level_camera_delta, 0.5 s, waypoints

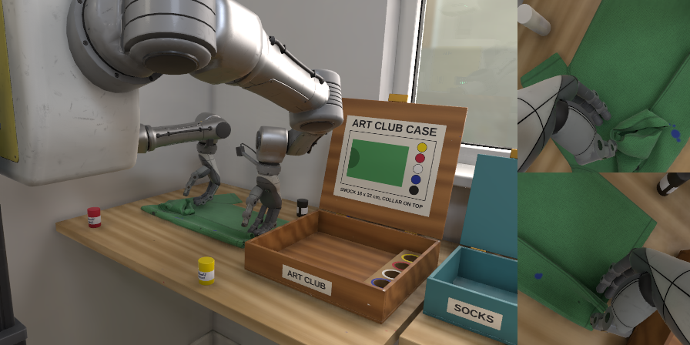R -14 428 1111, -44 73 -51, 47 68 56, 32, tips 15 27 134, 25 74 136, 6 75 136, -11 75 132. L -199 425 1347, -62 73 -28, -66 -68 -31, 32, tips 15 -27 134, 25 -75 135, 6 -75 135, -11 -75 131. Base. Camera 471, 1 25 97, 100 -2 0

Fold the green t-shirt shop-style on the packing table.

R564459578543501464499t500501500i500499500m500499500r500499500 L571457569523500449501t500500500i501499499m500500500r500500500 B500500500
